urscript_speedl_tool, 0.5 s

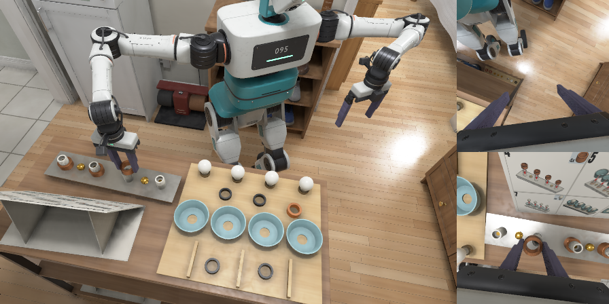R -318 825 558, 0 100 0, -98 0 19, 48. L 498 772 760, 0 100 0, 93 0 37, 128. Base. Camera 935, 3 79 61, 100 -3 0

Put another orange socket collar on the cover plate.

speedl(in_tool([0.001, 0.020, 0.019, 0.01, -0.01, 0.03]), a=5) # right
rq_move(180) # right
speedl(in_tool([0.000, 0.000, 0.000, 0.00, 0.00, 0.00]), a=5) # left
rq_move(0) # left
set_base([0.000, 0.000, 0.000])
